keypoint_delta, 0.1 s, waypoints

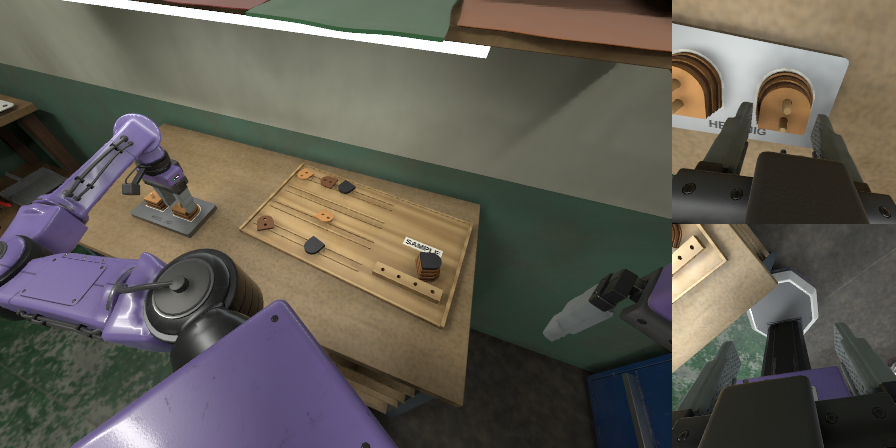R 254 269 51, 0 100 0, 64 0 -77, 94. L -424 537 508, -1 100 0, 93 1 -37, 59. Base. Head 50 51. Camera 597, 0 78 63, 100 0 0

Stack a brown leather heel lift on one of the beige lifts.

R500500500 L518473496497501499498500502 B499500500 E496497
